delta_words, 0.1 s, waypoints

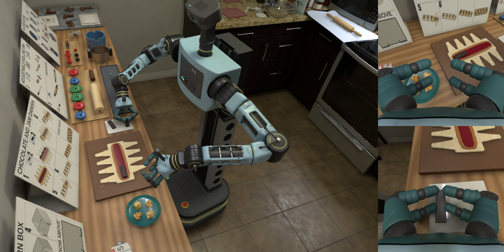R -230 1052 1092, 24 63 -74, -95 0 -31, 4, tips 19 -10 107, 19 10 107, -19 13 108, -19 -14 108. L -97 919 688, -82 57 6, 7 0 100, 28, tips 19 22 109, 19 -23 109, -19 -23 109, -19 23 109. Base. Camera 1076, 6 69 72, 100 -8 0

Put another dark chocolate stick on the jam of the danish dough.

R right 1 up 1 tipaway 0 close 4t500505496i500491494m500487491r500513491 L left 1 open 1t500500500i500500500m500500500r500500500 B501500500
